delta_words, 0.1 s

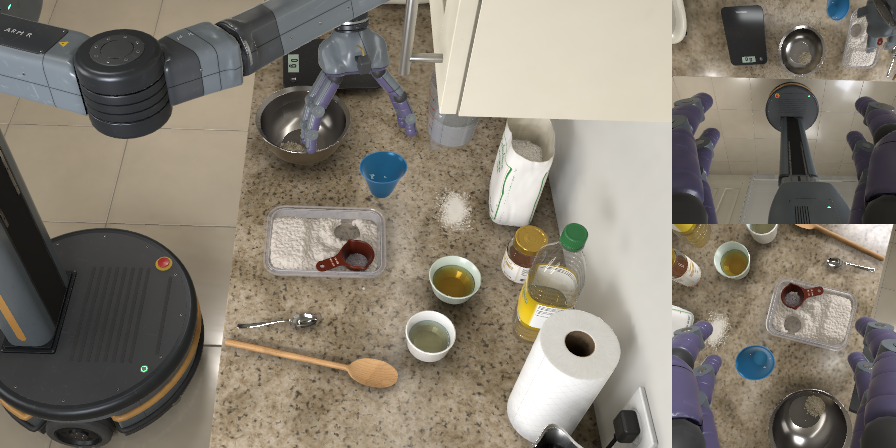R 60 949 933, 10 91 -41, -97 0 -24, 151, tips 22 -88 176, 22 88 176, -22 87 176, -22 -88 176. L -111 646 1189, 0 100 0, -2 0 -100, 151, tips 22 88 176, 22 -88 176, -22 -88 176, -22 88 176. Camera 2087, 2 79 61, 100 -2 0

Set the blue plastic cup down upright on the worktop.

done
